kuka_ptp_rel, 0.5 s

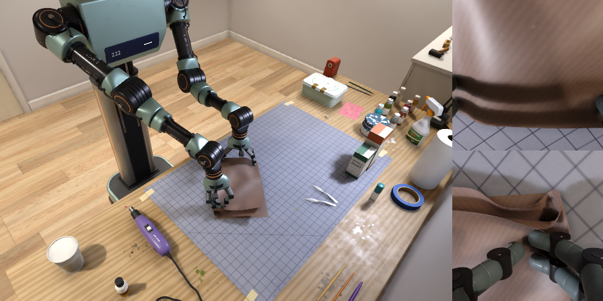R joints 55 -16 16 -10 -61 148, 669 -53 20, 20 5 -98, -65 -74 -17, 3, tips 0 -12 146, 12 9 146, -12 9 146. L joints 27 -11 67 -10 -94 53, 558 148 18, 0 0 -100, -66 -75 0, 126, tips 0 73 146, 12 -72 146, -12 -73 146. Torso joints 737. Camera 1114 -515 916, -49 52 -70, 70 71 4

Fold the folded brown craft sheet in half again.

R: PTP_REL {A1 0.99, A2 0.12, A3 -2.38, A4 0.19, A5 1.51, A6 0.21}
R: GRIP(5.2)
R: SET_middle({middle_x 0.0, middle_y 0.7, middle_z 1.0})
L: PTP_REL {A1 0.07, A2 0.02, A3 -0.12, A4 0.03, A5 0.04, A6 0.01}
L: GRIP(124.2)
L: SET_middle({middle_x 0.0, middle_y 0.9, middle_z 0.0})
